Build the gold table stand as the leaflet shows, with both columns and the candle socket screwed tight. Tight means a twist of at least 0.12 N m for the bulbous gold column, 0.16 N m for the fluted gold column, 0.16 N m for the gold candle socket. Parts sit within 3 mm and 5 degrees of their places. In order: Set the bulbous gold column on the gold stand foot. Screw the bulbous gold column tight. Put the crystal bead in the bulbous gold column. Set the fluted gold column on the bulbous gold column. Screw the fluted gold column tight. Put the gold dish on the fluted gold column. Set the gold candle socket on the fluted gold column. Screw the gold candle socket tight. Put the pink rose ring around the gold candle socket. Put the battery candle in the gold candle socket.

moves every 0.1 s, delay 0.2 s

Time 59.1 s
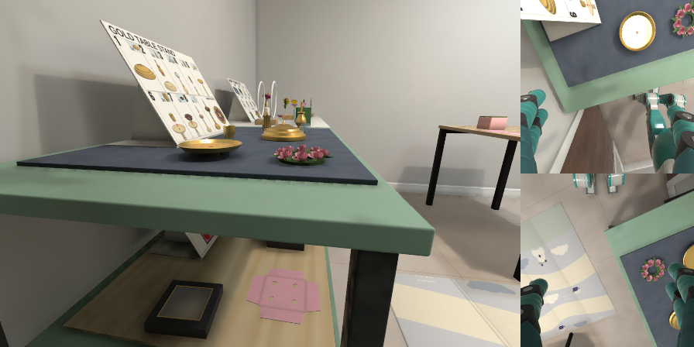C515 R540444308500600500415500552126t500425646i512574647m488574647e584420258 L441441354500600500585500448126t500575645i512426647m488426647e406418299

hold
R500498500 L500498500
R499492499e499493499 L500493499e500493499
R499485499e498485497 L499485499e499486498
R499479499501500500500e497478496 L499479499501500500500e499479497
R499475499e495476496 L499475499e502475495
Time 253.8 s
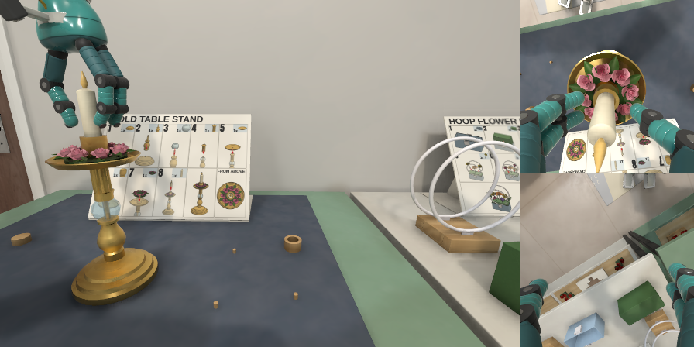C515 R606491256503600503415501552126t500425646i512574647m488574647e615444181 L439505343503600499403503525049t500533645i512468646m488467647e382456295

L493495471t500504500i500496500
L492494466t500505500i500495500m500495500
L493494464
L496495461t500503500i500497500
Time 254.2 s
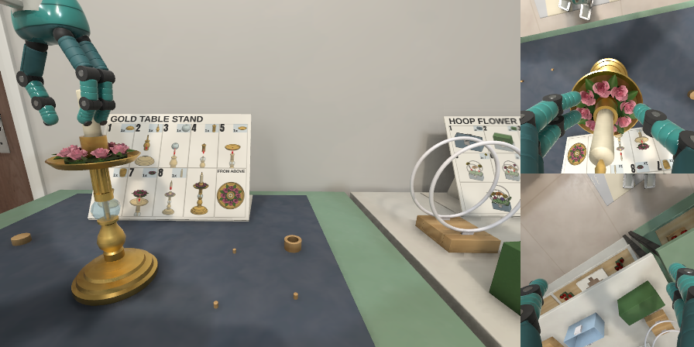C515 R606491256502600503415501552126t500425646i512574647m488574647e615444181 L437504335503600499403503525057t500538645i512464646m488463647e378452288

L499497457e489486469
L500499456
L500501459
L499501470
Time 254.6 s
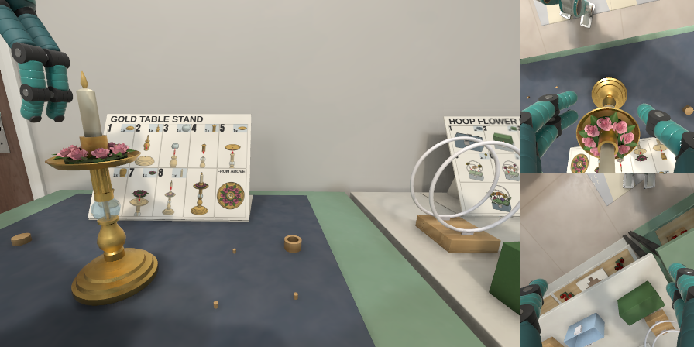C515 R606491256502600503415500552126t500425646i512574647m488574647e615444181 L435502318503600499403503525064t500542645i512460646m488460647e373444275

L499500481
L500500491
hold
hold
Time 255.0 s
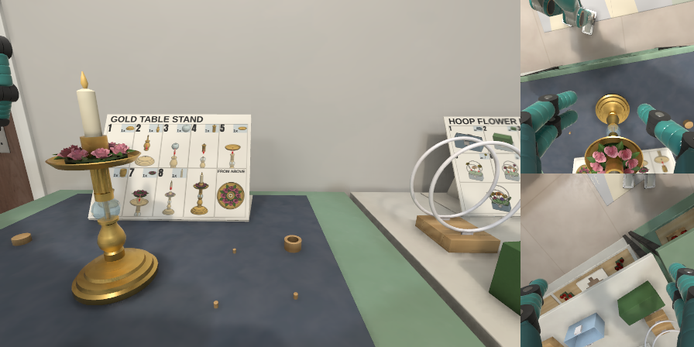C515 R606491256502600503415500552126t500425646i512574647m488574647e615444181 L435502304503600499403503525065t500542645i512460646m488460647e370441265

hold
hold
hold
L500498500
hold
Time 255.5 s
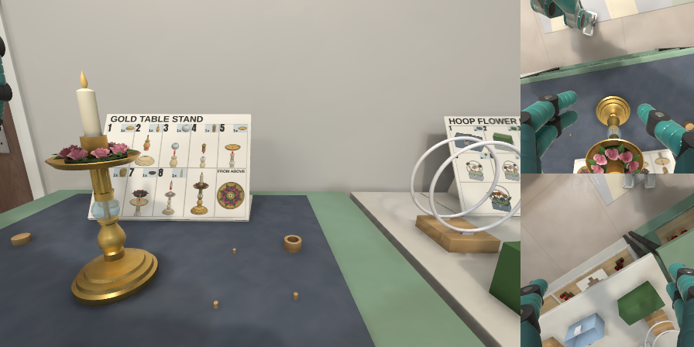C515 R606491256503600503415501552126t500425646i512574647m488574647e615444181 L435502304503600499403503525065t500542645i512460646m488460647e370441264

hold
hold
hold
hold
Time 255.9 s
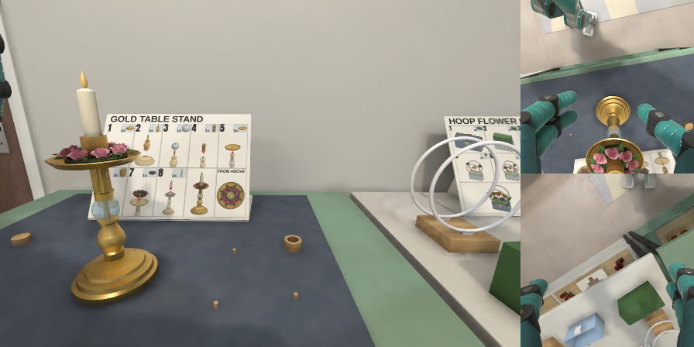C515 R606491256503600503415501552126t500425646i512574647m488574647e615444181 L435501304503600499403503525065t500542645i512460646m488460647e370441264

hold
hold
hold
hold
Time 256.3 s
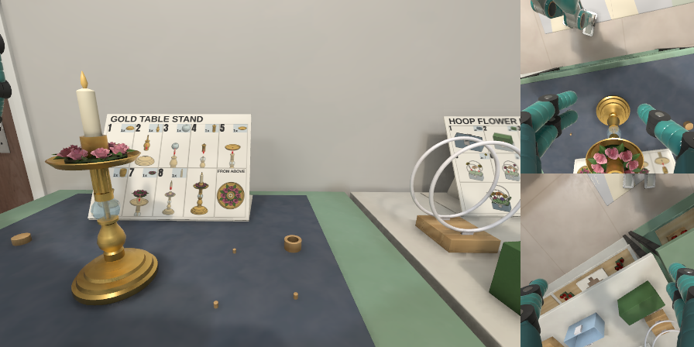C515 R606491256503600503415501552126t500425646i512574647m488574647e615444181 L435501304503600499403503525065t500542645i512460646m488460647e370441264

hold
hold
hold
hold
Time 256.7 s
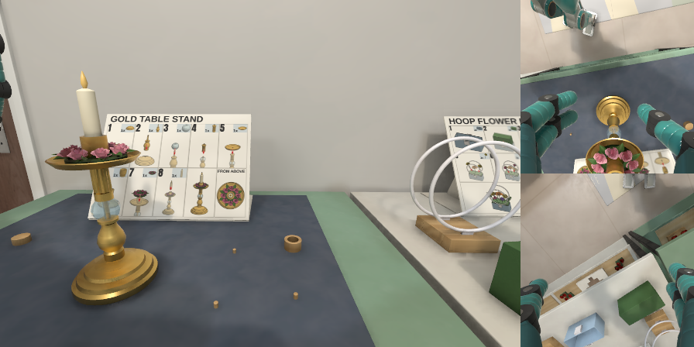C515 R606491256503600503415501552126t500425646i512574647m488574647e615444181 L435501304503600499403503525065t500542645i512460646m488460647e370441264

done
